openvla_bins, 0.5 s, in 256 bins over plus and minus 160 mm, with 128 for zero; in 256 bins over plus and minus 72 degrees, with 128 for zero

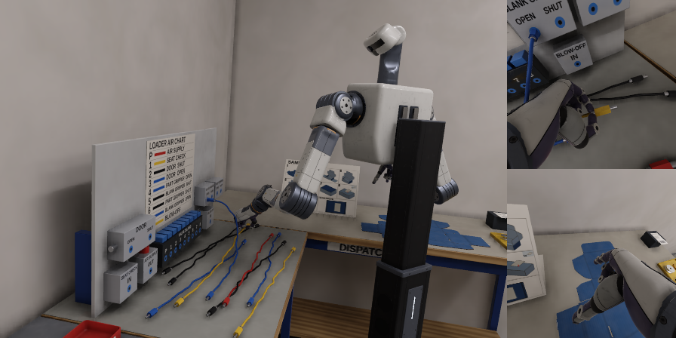R 649 62 2045, -29 86 42, 78 -5 63, 72, tips 15 -12 123, 15 105 124, 6 43 74, -10 40 66, -22 39 60. L -38 258 1715, 1 87 50, 97 10 -21, 0, tips 18 -36 106, 20 -51 108, 7 -44 63, -10 -41 57, -22 -41 51. Base. Camera 574, 7 -98 -16

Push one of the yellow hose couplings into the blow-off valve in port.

128 128 128 128 128 128 190 128 128 128 128 128 128 128 128 128 128 128 128 128 128 128 124 107 130 129 111 123 0 128 126 126 129 130 126 128 128 128 128 126 128 128 128 128 128 128 128
